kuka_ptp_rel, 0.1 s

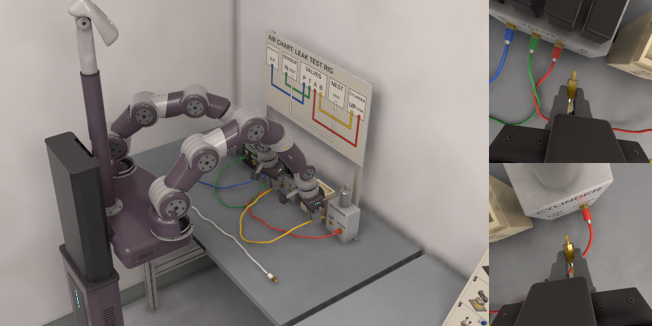R joints 11 38 18 88 0 21 -1, 548 -281 93, 25 -5 -97, -16 -99 0, 13. L joints -31 43 26 63 -17 37 53, 547 -53 93, 26 5 -96, 17 -98 0, 13. Torso joints 762. Base. Camera -612 -1555 1438, 47 69 -55, 83 -56 0

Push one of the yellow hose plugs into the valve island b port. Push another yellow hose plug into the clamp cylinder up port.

R: PTP_REL {A1 0.46, A2 1.97, A3 0.61, A4 -1.45, A5 3.73, A6 -0.84, A7 -7.30}
R: GRIP(0.0)
L: PTP_REL {A1 0.29, A2 1.77, A3 0.14, A4 -0.76, A5 0.20, A6 -1.80, A7 -3.38}
L: GRIP(0.0)
